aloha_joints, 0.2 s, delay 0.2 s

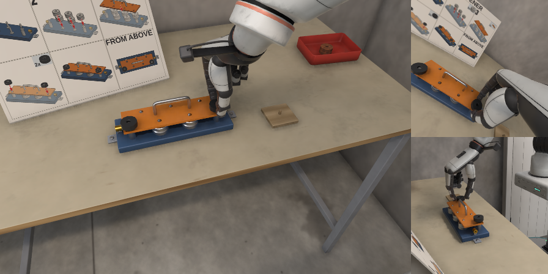R joints -17 12 119 -49 23 55, 622 142 75, 0 0 -100, 100 -10 0, 15, tips 21 42 177, 21 95 179, 9 62 105, -14 57 94, -30 55 85. Torso joints 465. Camera 139 359 507, 65 -25 -72, -36 -93 0
[-0.301, 0.201, 2.080, -0.860, 0.395, 0.958, 0.11, 0.021, 0.042, 0.177, 0.021, 0.095, 0.179, 0.009, 0.062, 0.105, -0.014, 0.057, 0.094, -0.030, 0.055, 0.085, 0.465]

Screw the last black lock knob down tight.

[-0.301, 0.201, 2.081, -0.860, 0.395, 0.959, 0.00, 0.023, 0.051, 0.174, 0.023, 0.083, 0.175, 0.009, 0.062, 0.098, -0.014, 0.057, 0.087, -0.029, 0.057, 0.078, 0.465]
